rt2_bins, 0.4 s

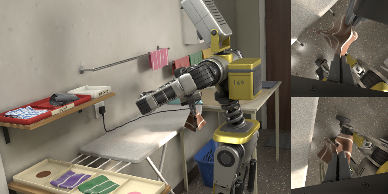R 287 -162 982, -30 6 -95, -82 -52 23, 3. L 243 -89 978, -6 -31 -95, -80 -55 23, 2. Base. Camera -519 1482 1513, 55 -80 -24, -84 -54 -10

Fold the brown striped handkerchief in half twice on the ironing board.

0 147 139 118 123 137 127 254 147 140 119 120 142 129 253 128 128 128
